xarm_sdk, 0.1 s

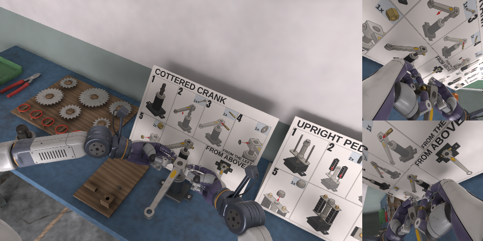R 565 -34 124, -2 100 0, 77 1 -64, 0, tips 18 35 106, 20 55 108, 6 45 62, -10 43 56, -22 42 51. L 565 -1 124, -3 -100 -1, -83 2 56, 7, tips 18 -31 106, 18 -61 108, 6 -44 66, -10 -42 58, -22 -41 53. Base. Camera 109 -196 775, 66 28 -70, 48 -87 10
right.set_servo_cartesian([564.7, -33.6, 124.4, -90.0, -50.0, 1.1])
right.set_gripper_position(0)
right.move_thumb(18.2, 35.2, 106.2)
right.move_index(20.2, 55.1, 108.4)
right.move_middle(6.1, 45.0, 62.3)
right.move_ring(-9.8, 42.6, 55.8)
right.move_little(-21.9, 41.8, 51.2)
left.set_servo_cartesian([564.7, -1.3, 124.2, 91.4, -55.8, -3.1])
left.set_gripper_position(59)
left.move_thumb(17.8, -31.0, 106.3)
left.move_index(18.5, -61.2, 107.8)
left.move_middle(6.5, -44.1, 65.5)
left.move_ring(-10.3, -42.0, 58.3)
left.move_little(-21.7, -40.8, 53.1)
base.move(0.0, 0.0, 0.0)

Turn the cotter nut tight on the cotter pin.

right.set_servo_cartesian([564.0, -33.7, 124.7, -90.0, -50.0, 1.1])
right.move_thumb(19.1, 40.3, 104.1)
right.move_index(20.2, 48.3, 104.5)
right.move_middle(6.1, 44.7, 63.1)
right.move_ring(-10.0, 42.1, 56.3)
right.move_little(-21.4, 41.3, 51.5)
left.set_servo_cartesian([562.9, -1.7, 124.3, 91.1, -27.9, -2.3])
left.set_gripper_position(57)
left.move_thumb(17.4, -31.7, 105.7)
left.move_index(18.0, -62.2, 107.8)
left.move_middle(6.5, -43.1, 71.6)
left.move_ring(-9.8, -39.4, 62.3)
left.move_little(-21.0, -38.5, 55.2)
